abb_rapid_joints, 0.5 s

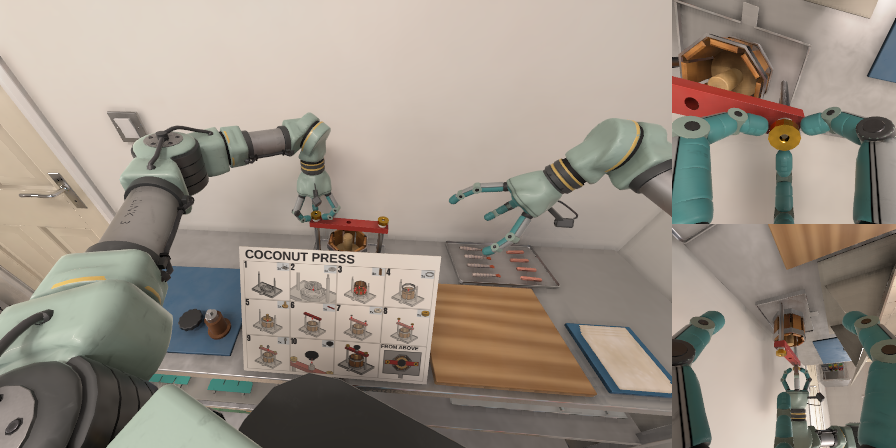R joints 89 23 -74 61 -101 99 38, 630 -64 284, 0 56 -83, -86 42 28, 130, tips 0 -73 147, 63 36 147, -63 36 147. L joints 97 44 -100 76 -117 104 152, 581 333 195, 0 0 -100, -90 44 0, 37, tips 0 27 133, 23 -13 132, -23 -13 133. Torso joints 446. Base. Head 26 40. Camera 105 38 641, 68 33 -65, 44 -90 0
T_ROB_R: MoveAbsJ [89.3,23.3,-74.3,60.9,-101.4,98.5,37.8], vmax, fine, tool0;
T_ROB_R: g_MoveTo 129.6;
T_ROB_R: Set_thumb [0.0,-73.0,146.7];
T_ROB_R: Set_index [62.7,36.3,147.1];
T_ROB_R: Set_middle [-63.3,36.3,146.9];
T_ROB_L: MoveAbsJ [96.9,44.2,-99.9,75.9,-116.7,103.9,152.4], vmax, fine, tool0;
T_ROB_L: g_MoveTo 36.8;
T_ROB_L: Set_thumb [0.0,26.8,132.9];
T_ROB_L: Set_index [22.7,-12.6,132.4];
T_ROB_L: Set_middle [-22.9,-13.2,132.7];
Set_torso [445.7];
Set_base [0.0,0.0,0.0];
Set_head [25.8,40.1];

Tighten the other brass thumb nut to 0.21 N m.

T_ROB_R: g_MoveTo 129.3;
T_ROB_R: Set_thumb [0.0,-73.3,146.0];
T_ROB_R: Set_index [62.5,36.5,146.7];
T_ROB_R: Set_middle [-62.7,36.6,146.8];
T_ROB_L: MoveAbsJ [98.5,44.0,-103.0,76.2,-114.0,101.9,120.8], vmax, fine, tool0;
T_ROB_L: g_MoveTo 19.7;
T_ROB_L: Set_thumb [0.0,18.9,129.8];
T_ROB_L: Set_index [12.7,-7.5,128.3];
T_ROB_L: Set_middle [-12.8,-7.3,128.4];
Set_base [-0.1,0.1,0.0];
